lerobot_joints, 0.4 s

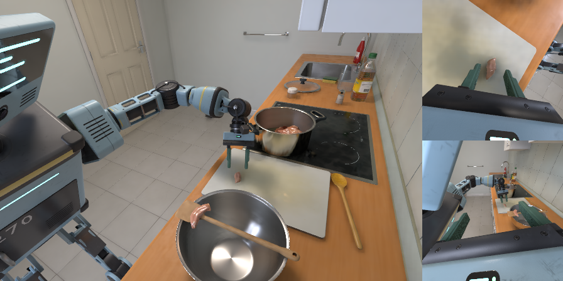R joints 90 17 -2 129 -80 87 -3, 356 -84 364, 6 99 -15, 98 -3 22, 110. L joints -35 106 59 78 -53 76 -71, 524 482 62, 17 -48 -86, -93 -36 1, 52. Torso joints 387. Camera 753 -82 579, -43 71 -55, 88 48 -5
{"right_j1.pos": 90.2, "right_j2.pos": 16.6, "right_j3.pos": -1.9, "right_j4.pos": 129.2, "right_j5.pos": -80.3, "right_j6.pos": 87.5, "right_j7.pos": -2.8, "right_grip.pos": 100, "left_j1.pos": -35.2, "left_j2.pos": 106.3, "left_j3.pos": 59.3, "left_j4.pos": 78.3, "left_j5.pos": -52.9, "left_j6.pos": 75.7, "left_j7.pos": -70.8, "left_grip.pos": 47, "t1.pos": 386.9}

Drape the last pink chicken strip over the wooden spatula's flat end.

{"right_j1.pos": 90.2, "right_j2.pos": 16.6, "right_j3.pos": -1.9, "right_j4.pos": 129.2, "right_j5.pos": -80.3, "right_j6.pos": 87.5, "right_j7.pos": -2.8, "right_grip.pos": 100, "left_j1.pos": -35.4, "left_j2.pos": 106.2, "left_j3.pos": 59.1, "left_j4.pos": 78.3, "left_j5.pos": -52.9, "left_j6.pos": 75.3, "left_j7.pos": -71.1, "left_grip.pos": 47, "t1.pos": 386.9}
